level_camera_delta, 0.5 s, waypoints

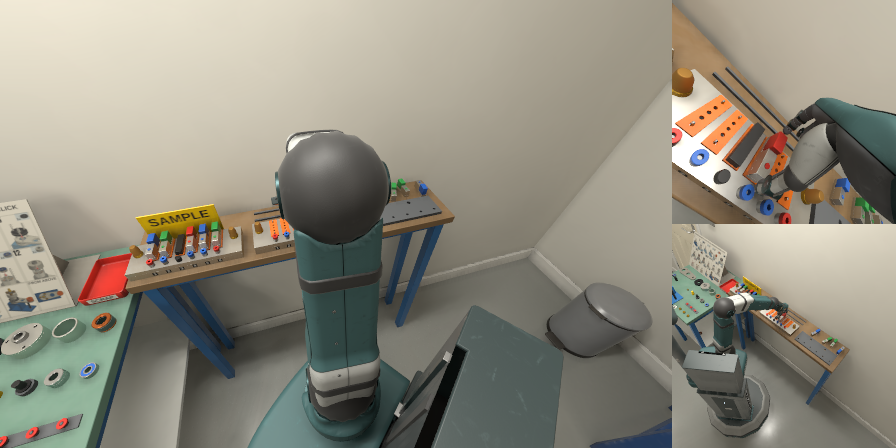R -96 522 600, 7 100 2, -29 0 96, 52, tips 14 0 124, 16 91 126, 6 44 64. Base. Head -53 44. Camera 600, 0 69 72, 100 0 0

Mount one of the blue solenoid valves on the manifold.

R500486500500500500502t501499500i500503500m500499509 B500500500
